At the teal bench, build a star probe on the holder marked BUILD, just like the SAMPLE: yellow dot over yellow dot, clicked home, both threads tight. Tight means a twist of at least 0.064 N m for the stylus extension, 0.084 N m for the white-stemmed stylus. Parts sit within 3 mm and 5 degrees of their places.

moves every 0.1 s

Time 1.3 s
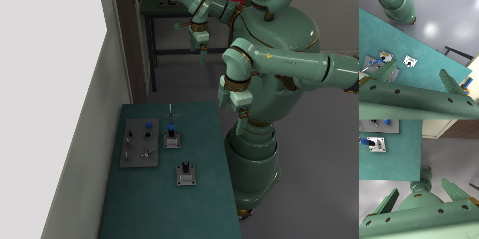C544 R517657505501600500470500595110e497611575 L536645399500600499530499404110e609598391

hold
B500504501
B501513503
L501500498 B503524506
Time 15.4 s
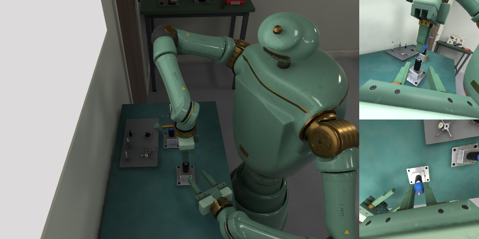C544 R503693400501600501485500599024e486614467 L512698384452511587588500548044e609697321

R502505499499493500500
R501503499
R501502500500500500500
hold
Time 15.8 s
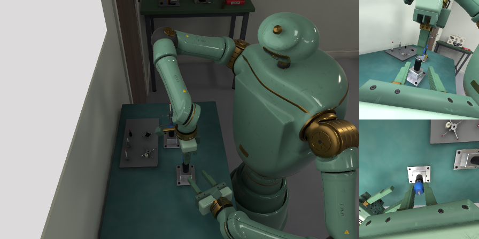C544 R503695400501600500479500598024e486615466 L512698384452511587588500548044e609697321

R500501501
hold
hold
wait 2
R501503500
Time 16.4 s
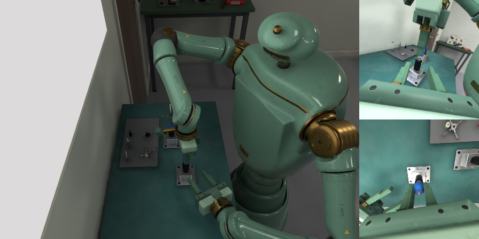C544 R503695400501600500479500598024e486615466 L512698384452511587588500548044e609697321

R501506500
R500508500
R500508500
R500507500
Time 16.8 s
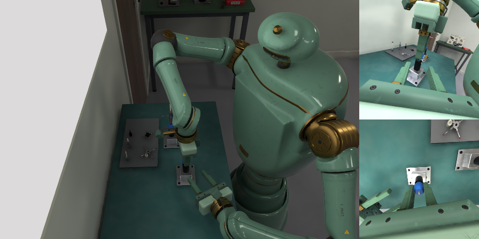C544 R503698400501600500479500598024e485617465 L512698384452511587588500548044e609697321

R500504500
R500503500
hold
hold
R500503500
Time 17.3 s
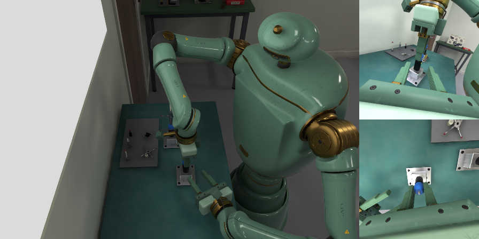C544 R503699400501600500479500598024e485618465 L512698384452511587588500548044e609697321

R500505500e501499498
R500506500
R500507500
R500509501
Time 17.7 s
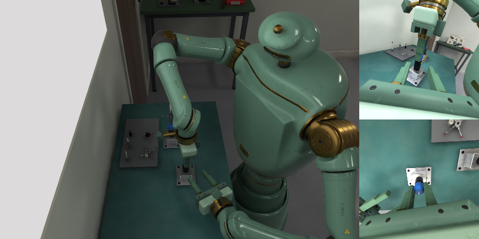C544 R503700400501600500479500598024e485617464 L512698385452511587588500548044e609697322

R500509501
hold
hold
R501504501
R501501501
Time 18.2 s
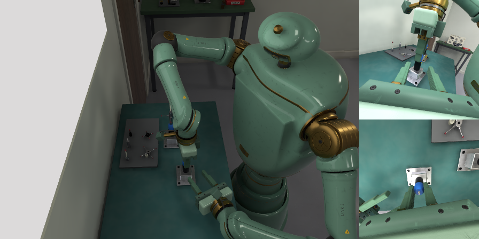C544 R503701400501600500479500598024e485617465 L512698384452511587588500548044e609697322

R501499501
R501498500
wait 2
R501498500500500500518
hold
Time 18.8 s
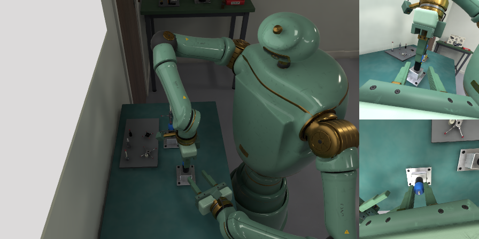C544 R503701400501600500479500598026e485617464 L512698384452511587588500548044e609697321

hold
hold
R500493501
R500480501
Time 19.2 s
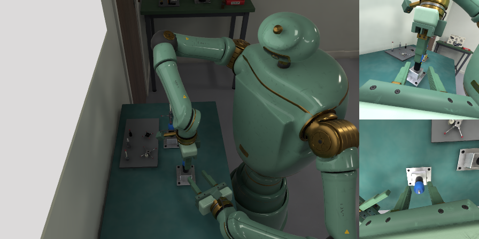C544 R503699400501600500479500598042e486617465 L512698384452511587588500548044e609697321

R492472505
R480471513
R466479520 L499500502
R456493526 L497500506
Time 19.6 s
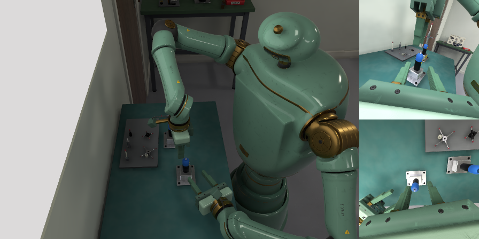C544 R495688404501600500479500598042e486611473 L512698385452511587588500548044e609697322

R451503529500500500490 L494500511
R450506530 L491500516
R450507530 L489501520e485510510
R449509530 L488502523
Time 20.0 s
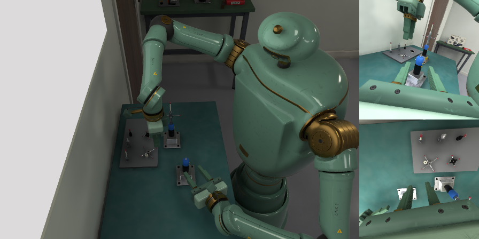C544 R474690417501600499479501598032e483614487 L508698391452511587588500548044e604700324

R448510529 L489502523
R449510528 L490501521
R455510525 L492501517
R464512521 L494501514
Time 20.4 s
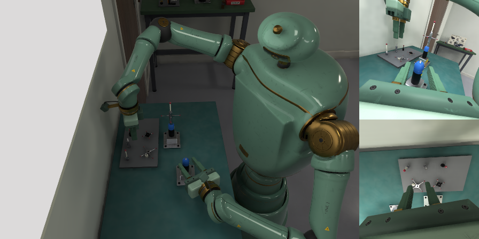C544 R452695429501600500479501598032e481619493 L503699400452511587588500548044e597703328

R475513516 L496500509
R486512510
R494510505
R498507501
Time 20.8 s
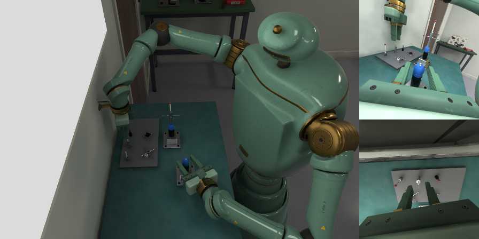C544 R445700434501600500479500598032e480623494 L502699402452511587588500548044e596703329

R500504500
R501502499
hold
R501500500
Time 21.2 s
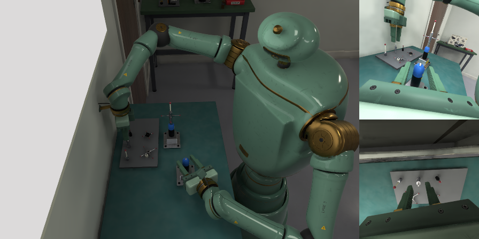C544 R444701434501600500479500598032e480624494 L502699402452511587588500548044e596703329

R501500500
hold
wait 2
R502512500 L500499500500500500490
R503524500501500500500 L499499500
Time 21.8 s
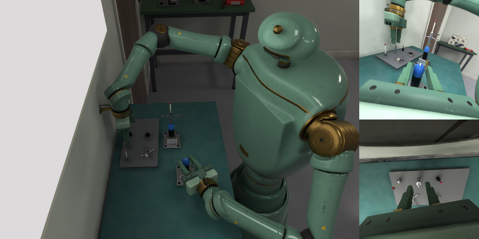C544 R445705434501600500479500598032e480625494 L502699402452511587588500548034e596703329

R503528500
R502525500
R501519500
R500513500
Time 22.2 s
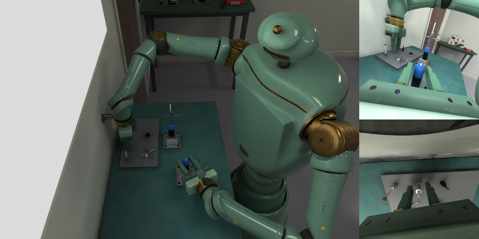C544 R445715434501600501479499598032e478631492 L502699402452511587588500548034e595703329

R500506500
hold
R501499500
R501499500500500500468 L501499501500500500466
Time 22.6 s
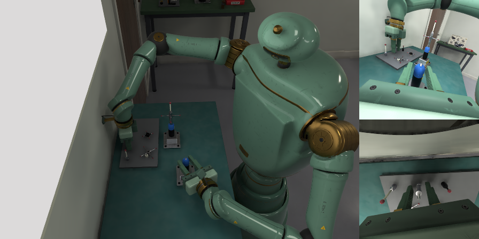C544 R445716434501600501479499598032e478632492 L502699402452511587588500548034e595703329

hold
L500500500
hold
hold
R500500500
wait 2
R500486500
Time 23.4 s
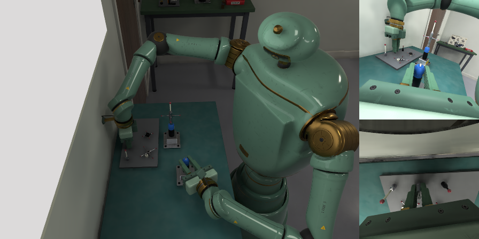C544 R446716434501600501479499598012e478632492 L502699402452511587588500548024e595703329

R501472499
R507460496500498499500
R517456491500495499500 L500500500500500500500
R530458483500491500500
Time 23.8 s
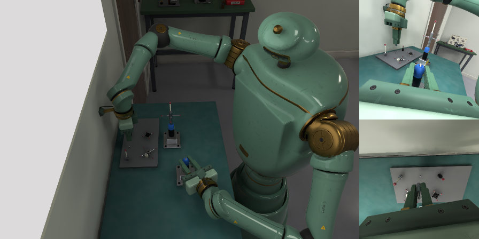C544 R449701432501600500476500597012e480623493 L502699402452511587588500548024e595703329

R540464476500488500500e508473493
R547469473500487499500e508475487
R551474472500487499500
R554481470500487499500
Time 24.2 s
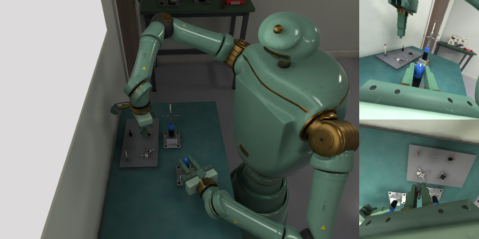C544 R468687421501600500458500591012e483612489 L502699402452511587588500548024e595703329

R555486468500487499500
R555492468500487499500
R553496469500488500500
R547500474500490500500
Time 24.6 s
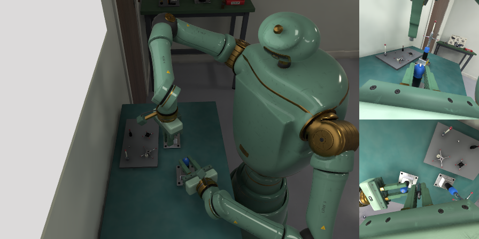C544 R491683407500600501442499581012e486608477 L502699402452511587588500548024e595703329

R538503480499491499500
R526507487499494499500
R515509492499497499500
R506507496
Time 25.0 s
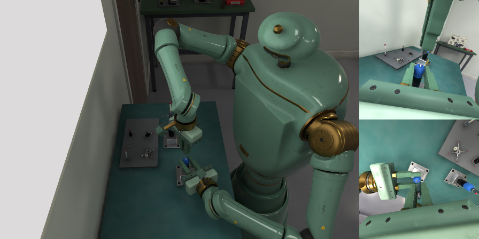C544 R503686401501600501435500576012e488609469 L502699402452511587588500548024e595703329

R501504499500499500500
R499503500
R500502499
R500501499
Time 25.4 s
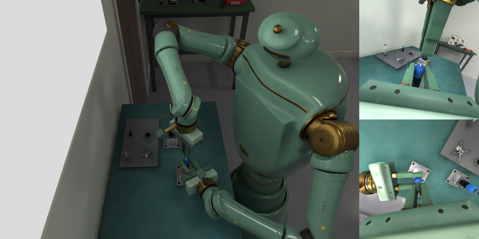C544 R503687400501600501434500575012e487610468 L502699402452511587588500548024e595703329

R500501499
hold
hold
hold
R500501500
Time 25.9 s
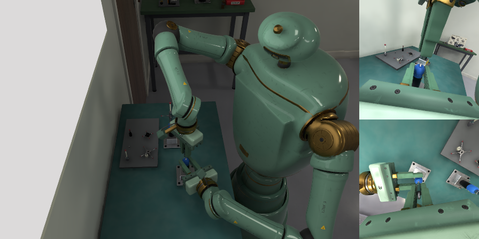C544 R503688400501600501434500575012e487610468 L502699402452511587588500548024e595703329

R499503499
R499505499
R500505499
R500505500
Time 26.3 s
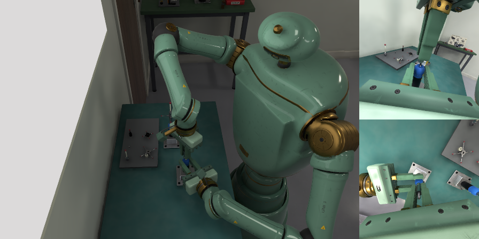C544 R503690400501600501434500575012e487612467 L502699402452511587588500548024e595703329

R500504500
R500503500
R500502500
R500500500
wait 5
R501500500
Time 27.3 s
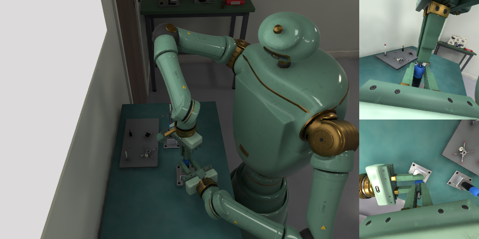C544 R503691400501600501434500575012e487612467 L502699402452511587588500548024e595703329

R502499500
R503500501
R502501501
R501502500
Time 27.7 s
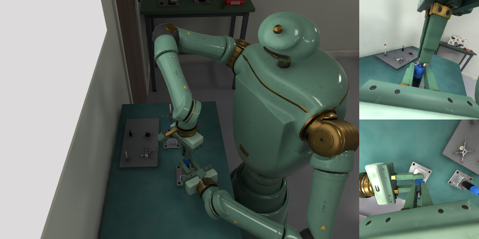C544 R504691400501600501434500575012e487612467 L502699402452511587588500548024e595703329

R500502500
R500502500
R500502500
R500502500
R500500500
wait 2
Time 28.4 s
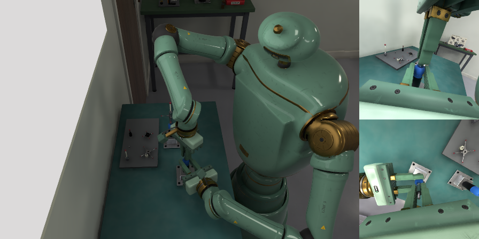C544 R504692400501600501434500575012e487612467 L502699402452511587588500548024e595703329

hold
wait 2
R501500499500525500507
R501500499500549500500
R501499499500558500500
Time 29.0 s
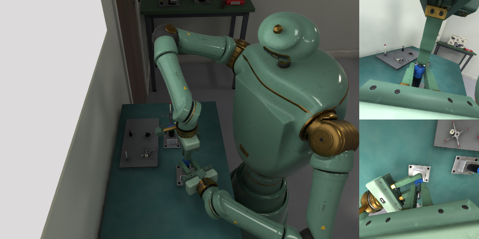C544 R504692400501600501475500597012e487613466 L502699402452510587588500548024e595703329

R500499499499559500500
R500500499499559500500
R500500499500559500500
R500500499500559500500
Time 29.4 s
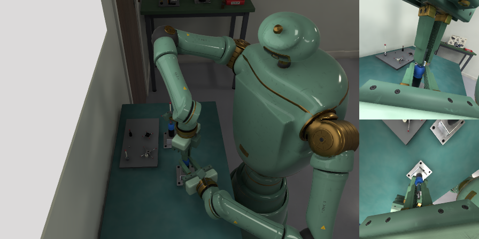C544 R503692400501600500559500581013e486614466 L502699402452510587588500548024e595703329

R500500499500559500500
R499500499500558500500
R499501499500558500500
R499501500500559500500
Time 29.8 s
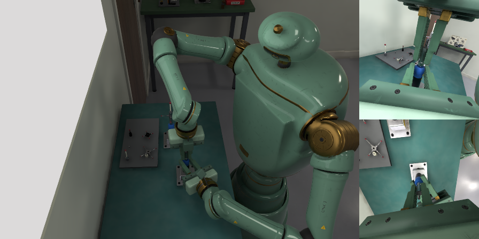C544 R503692400500600499600500506013e486615466 L502699402452510587588500548024e595703329

R499501500500559500500
R499501500500559500500e500500500
R500501501500559501500
R500501501500559501500
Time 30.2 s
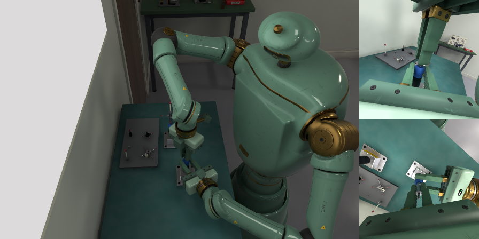C544 R503692400499600499568500427013e485616467 L502699402452510587588500548024e595703329

R500501501500559500500
R500501501500559499500
R500501501500559500500
R500501501501559500500
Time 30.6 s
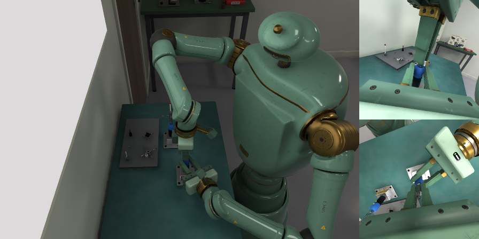C544 R504692400498600500486500401013e484617467 L502699402452511587588500548024e595703329

R500501501500559500500
R500501501500559500500
R501501502500556500500
R501501501500543499500
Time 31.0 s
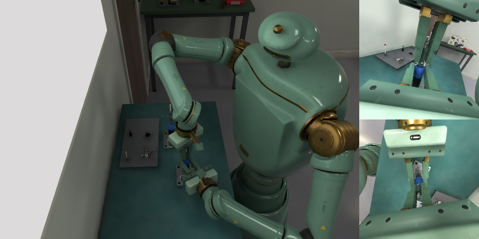C544 R504692400499600501417499444013e484620468 L502699402452511587588500548024e595703329

R501501501500528499500
R500501501500514500500
hold
hold
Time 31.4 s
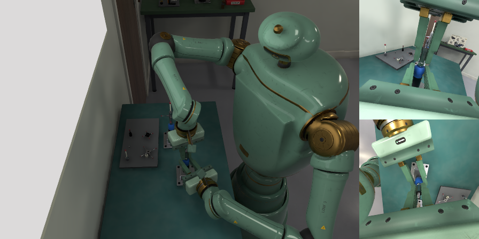C544 R504692400499600501408500460013e483621468 L502699402452511587588500548024e595703329

R500501501501500500515
R500501501501500500508
hold
hold
